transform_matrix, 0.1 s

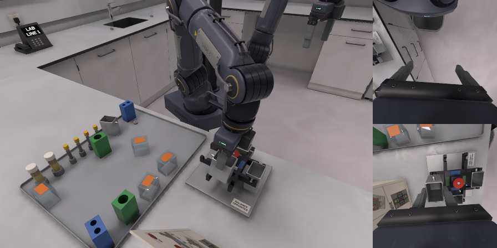R 455 -394 1057, -12 -4 -99, -33 94 0, 41. L 356 125 1226, 0 0 -100, 0 100 0, 110. Base. Camera 706 -691 1471, -64 46 -62, 60 80 -2
right matrix: -0.936 -0.331 -0.118 0.455 -0.329 0.944 -0.036 -0.394 0.123 0.005 -0.992 1.057; gripper: 0.041
left matrix: -1.000 0.000 -0.002 0.356 0.000 1.000 0.001 0.125 0.002 0.001 -1.000 1.226; gripper: 0.110
base: 0.000 0.000 0.000

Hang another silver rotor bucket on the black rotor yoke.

right matrix: -0.936 -0.331 -0.119 0.456 -0.329 0.944 -0.036 -0.394 0.124 0.005 -0.992 1.049; gripper: 0.035
left matrix: -1.000 0.000 -0.001 0.356 0.000 1.000 0.000 0.125 0.001 0.000 -1.000 1.226
